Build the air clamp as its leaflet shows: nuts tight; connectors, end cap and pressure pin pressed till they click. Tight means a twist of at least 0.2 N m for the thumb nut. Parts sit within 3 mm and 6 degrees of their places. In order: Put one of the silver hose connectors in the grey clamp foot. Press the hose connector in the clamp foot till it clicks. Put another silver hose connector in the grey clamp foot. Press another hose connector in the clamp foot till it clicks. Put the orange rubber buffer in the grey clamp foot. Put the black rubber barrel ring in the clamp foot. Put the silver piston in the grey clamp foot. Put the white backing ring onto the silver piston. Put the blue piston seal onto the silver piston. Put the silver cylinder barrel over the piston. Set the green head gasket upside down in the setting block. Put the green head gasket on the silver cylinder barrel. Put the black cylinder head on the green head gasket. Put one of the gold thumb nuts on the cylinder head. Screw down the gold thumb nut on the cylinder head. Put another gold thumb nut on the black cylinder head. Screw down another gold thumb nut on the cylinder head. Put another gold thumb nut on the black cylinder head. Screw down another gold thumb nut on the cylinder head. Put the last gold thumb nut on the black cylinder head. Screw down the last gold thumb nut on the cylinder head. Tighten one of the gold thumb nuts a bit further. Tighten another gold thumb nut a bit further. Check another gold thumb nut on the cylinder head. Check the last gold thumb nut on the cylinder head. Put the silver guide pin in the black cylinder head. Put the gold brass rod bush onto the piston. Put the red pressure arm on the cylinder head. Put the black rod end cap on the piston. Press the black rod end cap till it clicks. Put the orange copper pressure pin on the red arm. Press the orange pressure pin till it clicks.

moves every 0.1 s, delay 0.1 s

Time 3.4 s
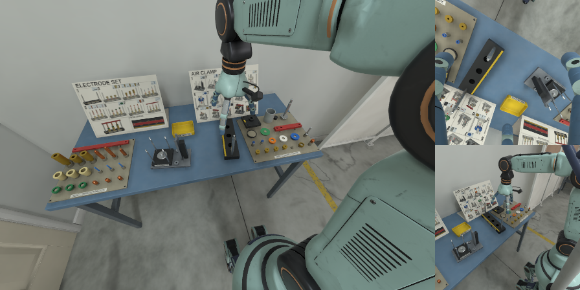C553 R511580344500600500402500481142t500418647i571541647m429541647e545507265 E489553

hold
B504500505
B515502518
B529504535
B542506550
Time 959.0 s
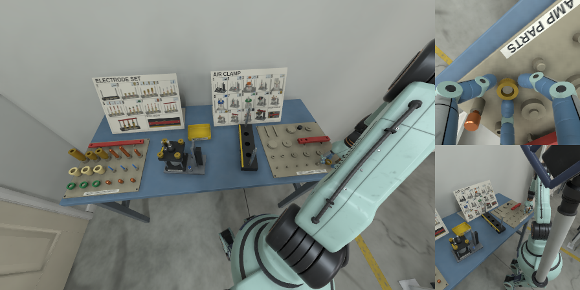C554 R638659338500600500453500588032t500476647i521512647m478513646e589532304 E476554

Rt500505500i494497500m504498500
Rt500503500i497499499m504497500
Ri497499499m501499500
Rt500506497i491495496m507496497
Rt500511494i485491492m512493493
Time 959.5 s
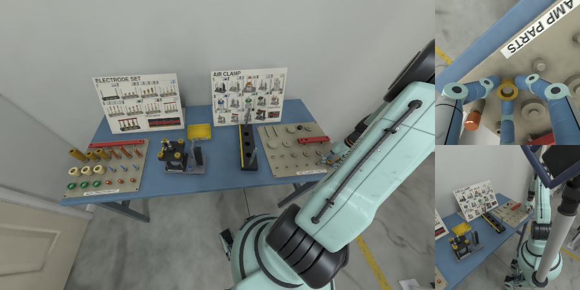C554 R638658338500600500453500588024t500480647i517510648m482511647e589532304 E476554

Rt500510495i486492493
Ri487492493m511494495
R500498500m510494495
R500497500
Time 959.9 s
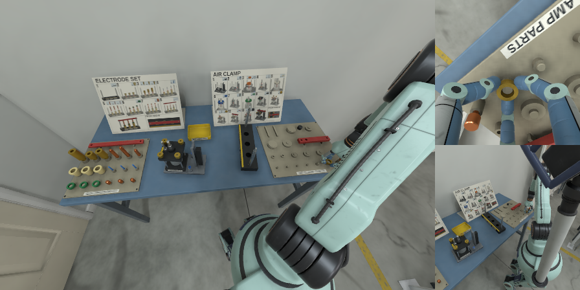C554 R638659338500600500453500588022t500481646i516509647m483510646e589532304 E476554

R500495501
R500492501
R500490500
R500487499
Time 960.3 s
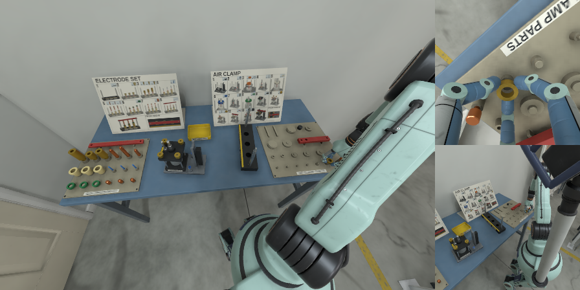C554 R638656338500600500453500588022t500481646i516509647m483510646e588530303 E476554

R501479499
R500472499
R495468501
R488468504500499500500
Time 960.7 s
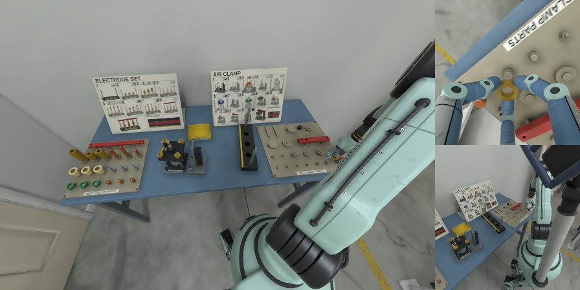C554 R638647338500600500453500588022t500481646i516509647m483510646e585527300 E476554

R476474509500496500500
R466481513499494500500
R460485515499493500500
R457486516500493501500
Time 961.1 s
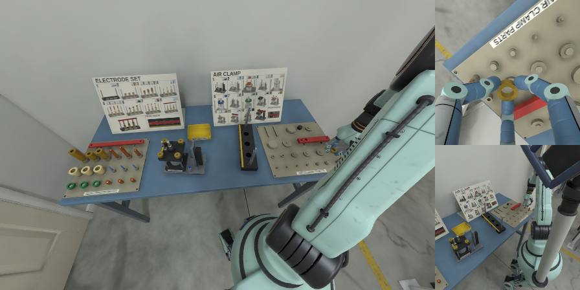C554 R628636341501600500448501586022t500481646i516509647m483510646e575520296 E476554

R457486513500494501500i486492492m511493494
R459485511500494501500t500511495i485491491m513492493
R458485513500493501500t500512495i483490491m514491493
R457486514500493500500t500513494i483490490m515491492
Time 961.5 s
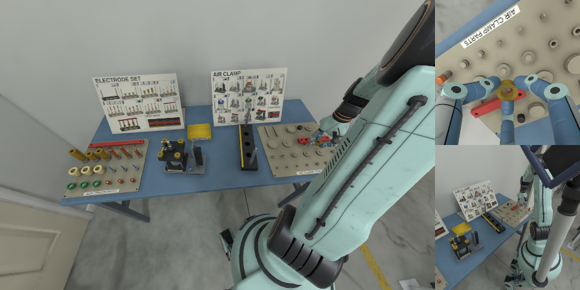C554 R609629347501600500440501580022t500481646i516509647m483510646e564516293 E476554

R457486514500493500500
R460485512500493501500
R460485510500493501500
R459486509500492501500
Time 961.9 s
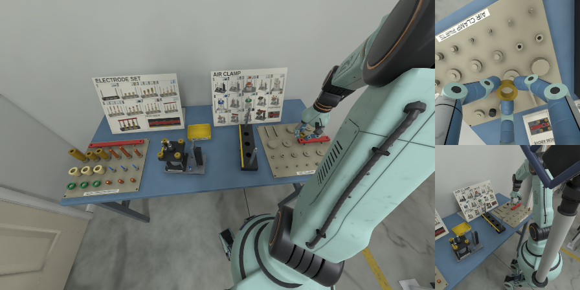C554 R589622353501600499431501572021t500481646i515509647m483510646e553512288 E476554

R457486507500492501500
R456486506500491501500
R455488503500491501500
R455490501500491501500
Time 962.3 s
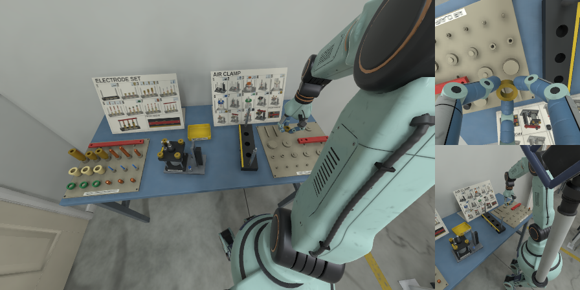C554 R572617356501600500423501564021t500481646i515509647m483510646e548510284 E476554

R455489503500491501500
R455488505500491501500
R455489504500491501500
R456490504500491501500
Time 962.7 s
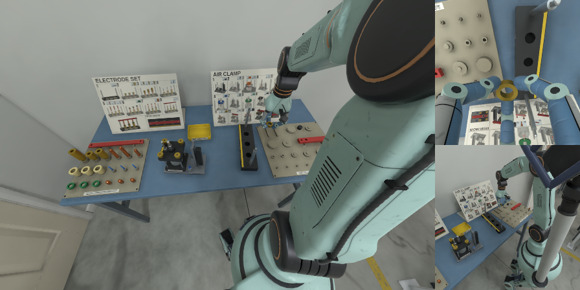C554 R549611357501600500414501551021t500481646i515509646m483510646e543509280 E476554

R456490505500491501500
R455491506500492501500
R454490503500492501500
R455490499500492501500
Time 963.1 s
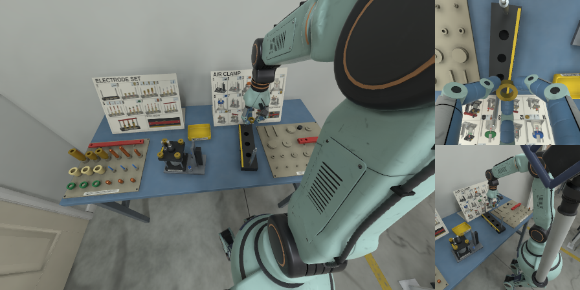C554 R530607359501600500408501540021t500481646i515509646m483510646e539509280 E476554

R455494494500492501500
R456498491500494501500
R456500487500494501500
R456500486499494501500
